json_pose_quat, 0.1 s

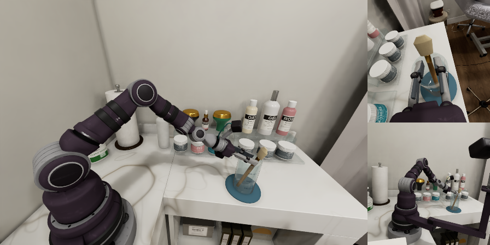R 421 -145 139, 69 -57 -44, -64 -77 0, 20. Camera 57 -268 418, 56 71 -44, 78 -62 0
{"arm": {"position": [0.421, -0.145, 0.139], "rotation": [0.180, 0.798, -0.288, 0.498], "gripper": 0.020}}

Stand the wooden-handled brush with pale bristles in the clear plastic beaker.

{"arm": {"position": [0.409, -0.134, 0.156], "gripper": 0.057}}
